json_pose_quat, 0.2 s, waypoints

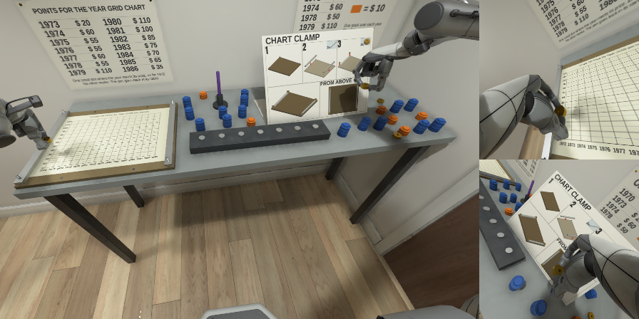R 706 -482 939, 1 -1 -100, 87 49 0, 9, tips 17 33 122, 18 68 124, 7 48 68, -11 47 60. L 646 505 859, 0 0 -100, -87 -50 0, 10, tips 17 -32 122, 18 -68 124, 7 -49 67, -11 -46 60. Base. Camera 132 -8 1274, 67 -8 -74, -12 -99 0
{"right": {"position": [0.706, -0.482, 0.939], "rotation": [0.004, 0.506, 0.863, -0.001], "gripper": 0.009, "thumb": [0.017, 0.033, 0.122], "index": [0.018, 0.068, 0.124], "middle": [0.007, 0.048, 0.068], "ring": [-0.011, 0.047, 0.060]}, "left": {"position": [0.646, 0.505, 0.859], "rotation": [0.001, 0.866, -0.500, 0.003], "gripper": 0.010, "thumb": [0.017, -0.032, 0.122], "index": [0.018, -0.068, 0.124], "middle": [0.007, -0.049, 0.067], "ring": [-0.011, -0.046, 0.060]}, "base": [0.000, 0.000, 0.000]}

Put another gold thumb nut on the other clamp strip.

{"right": {"position": [0.706, -0.482, 0.938], "rotation": [0.003, 0.506, 0.862, -0.001], "gripper": 0.000, "thumb": [0.018, 0.044, 0.119], "index": [0.020, 0.057, 0.119]}, "left": {"position": [0.647, 0.505, 0.859], "rotation": [0.001, 0.866, -0.500, 0.002], "gripper": 0.000, "thumb": [0.017, -0.043, 0.119], "index": [0.020, -0.057, 0.119], "middle": [0.007, -0.048, 0.068], "ring": [-0.012, -0.046, 0.060]}, "base": [-0.037, 0.015, 0.035]}
